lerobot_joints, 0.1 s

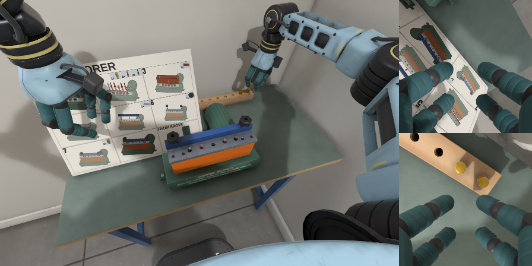R joints 101 48 -103 60 -79 86 -112, 587 -385 898, 4 4 -100, 53 -85 -1, 20, tips 19 -18 131, 19 18 131, -19 18 131, -19 -18 131. L joints 110 39 -82 107 -68 105 -147, 403 119 1041, 0 0 -100, -78 63 0, 22, tips 19 19 131, 19 -19 131, -19 -19 131, -19 19 131. Torso joints 601. Base. Head -17 52. Camera 126 -23 1294, 59 -18 -79, -29 -96 0
{"right_j1.pos": 100.8, "right_j2.pos": 48.2, "right_j3.pos": -103.5, "right_j4.pos": 59.6, "right_j5.pos": -79.1, "right_j6.pos": 86.0, "right_j7.pos": -111.6, "right_grip.pos": 18, "right_thumb_x.pos": 19.0, "right_thumb_y.pos": -18.1, "right_thumb_z.pos": 130.7, "right_index_x.pos": 18.6, "right_index_y.pos": 18.1, "right_index_z.pos": 130.9, "right_middle_x.pos": -18.6, "right_middle_y.pos": 17.7, "right_middle_z.pos": 130.6, "right_ring_x.pos": -18.6, "right_ring_y.pos": -18.1, "right_ring_z.pos": 130.8, "left_j1.pos": 110.5, "left_j2.pos": 39.4, "left_j3.pos": -81.6, "left_j4.pos": 107.2, "left_j5.pos": -68.2, "left_j6.pos": 104.9, "left_j7.pos": -147.3, "left_grip.pos": 20, "left_thumb_x.pos": 18.9, "left_thumb_y.pos": 18.9, "left_thumb_z.pos": 130.8, "left_index_x.pos": 18.6, "left_index_y.pos": -19.4, "left_index_z.pos": 131.1, "left_middle_x.pos": -18.6, "left_middle_y.pos": -19.3, "left_middle_z.pos": 131.2, "left_ring_x.pos": -18.6, "left_ring_y.pos": 19.2, "left_ring_z.pos": 131.0, "t1.pos": 601.1, "forward.pos": 0.0, "left.pos": 0.0, "turn_left.pos": 0.0, "pan.pos": -16.9, "tilt.pos": 51.9}

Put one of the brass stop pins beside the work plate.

{"right_j1.pos": 96.4, "right_j2.pos": 40.9, "right_j3.pos": -101.4, "right_j4.pos": 42.7, "right_j5.pos": -78.0, "right_j6.pos": 86.1, "right_j7.pos": -142.6, "right_grip.pos": 18, "right_thumb_x.pos": 19.0, "right_thumb_y.pos": -18.2, "right_thumb_z.pos": 130.7, "right_index_x.pos": 18.6, "right_index_y.pos": 17.6, "right_index_z.pos": 131.0, "right_middle_x.pos": -18.6, "right_middle_y.pos": 17.2, "right_middle_z.pos": 130.7, "right_ring_x.pos": -18.6, "right_ring_y.pos": -17.6, "right_ring_z.pos": 130.9, "left_j1.pos": 110.4, "left_j2.pos": 39.4, "left_j3.pos": -81.6, "left_j4.pos": 107.2, "left_j5.pos": -68.2, "left_j6.pos": 104.9, "left_j7.pos": -147.3, "left_grip.pos": 20, "left_thumb_x.pos": 18.9, "left_thumb_y.pos": 19.0, "left_thumb_z.pos": 130.8, "left_index_x.pos": 18.6, "left_index_y.pos": -19.2, "left_index_z.pos": 131.1, "left_middle_x.pos": -18.6, "left_middle_y.pos": -19.2, "left_middle_z.pos": 131.3, "left_ring_x.pos": -18.6, "left_ring_y.pos": 19.6, "left_ring_z.pos": 131.1, "t1.pos": 601.1, "forward.pos": 0.0, "left.pos": 0.0, "turn_left.pos": 0.0, "pan.pos": -16.8, "tilt.pos": 52.0}
